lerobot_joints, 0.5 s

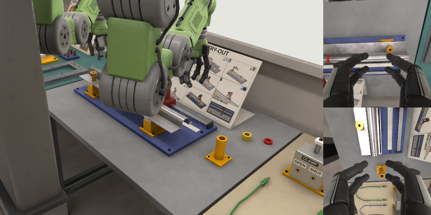R joints -29 -6 87 28 54 -140 83, 476 26 263, -1 0 -100, 100 1 -1, 40, tips 18 -28 147, 18 27 147, -18 28 146, -18 -28 147. L joints 44 -13 82 39 126 139 -8, 393 496 228, -1 0 -100, 1 100 0, 40, tips 18 28 146, 18 -28 146, -18 -28 147, -18 28 146. Torso joints 843. Base. Camera -244 -629 693, 58 65 -49, 76 -65 5
{"right_j1.pos": -29.3, "right_j2.pos": -6.4, "right_j3.pos": 87.3, "right_j4.pos": 27.9, "right_j5.pos": 54.3, "right_j6.pos": -140.3, "right_j7.pos": 83.1, "right_grip.pos": 31, "right_thumb_x.pos": 18.5, "right_thumb_y.pos": -28.2, "right_thumb_z.pos": 146.9, "right_index_x.pos": 18.4, "right_index_y.pos": 27.4, "right_index_z.pos": 146.6, "right_middle_x.pos": -18.4, "right_middle_y.pos": 27.7, "right_middle_z.pos": 146.3, "right_ring_x.pos": -18.4, "right_ring_y.pos": -27.9, "right_ring_z.pos": 146.6, "left_j1.pos": 43.5, "left_j2.pos": -13.4, "left_j3.pos": 82.5, "left_j4.pos": 39.2, "left_j5.pos": 126.4, "left_j6.pos": 139.1, "left_j7.pos": -7.5, "left_grip.pos": 32, "left_thumb_x.pos": 18.4, "left_thumb_y.pos": 28.3, "left_thumb_z.pos": 146.4, "left_index_x.pos": 18.4, "left_index_y.pos": -27.9, "left_index_z.pos": 146.2, "left_middle_x.pos": -18.4, "left_middle_y.pos": -27.9, "left_middle_z.pos": 146.6, "left_ring_x.pos": -18.4, "left_ring_y.pos": 28.1, "left_ring_z.pos": 146.3, "t1.pos": 843.2, "forward.pos": 0.0, "left.pos": 0.0, "turn_left.pos": 0.0}

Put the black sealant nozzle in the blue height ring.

{"done": true}
